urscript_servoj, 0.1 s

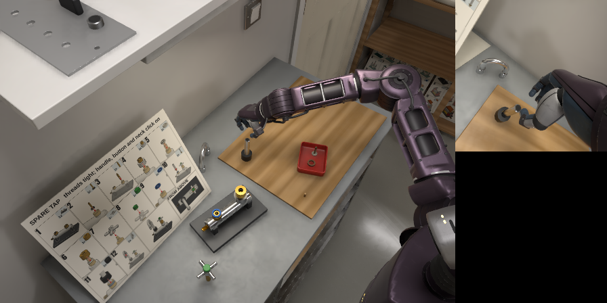R joints 114 45 -122 94 -107 53 -117, 598 -215 135, 0 0 -100, 100 -10 0, 16, tips 15 20 98, 14 61 101, 5 36 74, -8 33 55, -18 32 50. Torso joints 692. Base. Camera 193 365 965, 39 -47 -79, -78 -63 -1
servoj([1.9913, 0.7884, -2.1376, 1.6352, -1.8726, 0.9205, -2.0472])
rq_move(206)
set_thumb([0.015, 0.020, 0.098])
set_index([0.014, 0.061, 0.101])
set_middle([0.005, 0.036, 0.074])
set_ring([-0.008, 0.033, 0.055])
set_little([-0.018, 0.032, 0.050])
set_torso([0.692])
set_base([0.000, 0.000, 0.0000])

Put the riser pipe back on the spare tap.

rq_move(13)
set_thumb([0.014, -0.008, 0.104])
set_index([0.018, 0.088, 0.105])
set_middle([0.005, 0.081, 0.106])
set_ring([-0.008, 0.033, 0.056])
set_base([0.000, 0.000, -0.0003])
